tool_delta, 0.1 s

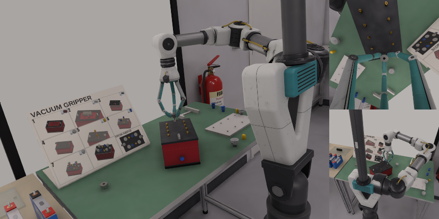R -8 373 1013, 0 100 0, -78 0 63, 20, tips 0 -16 199, 15 8 199, -14 9 199. Base. Camera 517, -4 33 94, 99 13 0

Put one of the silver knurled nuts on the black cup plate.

R500500505500500500485t500509497i487492495m513492495 B500500500
